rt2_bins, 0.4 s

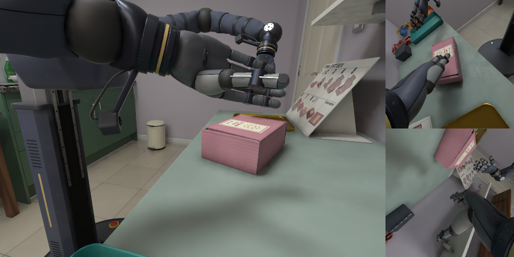R 539 -243 990, 97 -19 -13, 15 95 -26, 96, tips 15 -12 123, 21 106 124, 4 106 125, -12 107 122, -28 103 103. L 535 191 943, -12 15 -98, 11 98 14, 28, tips 55 -104 75, 27 -143 96, 4 -151 105, -18 -145 97, -40 -123 85. Base. Camera 496 -507 1011, -22 94 -27, 97 24 1

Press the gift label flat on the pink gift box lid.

0 128 128 128 128 128 128 0 128 128 128 128 128 128 128 128 128 128 128 128 128 128 128 147 150 155 131 126 161 178 128 128 128 128 128 128 128 128 128 128 128 128 128 128 128 128 128 128
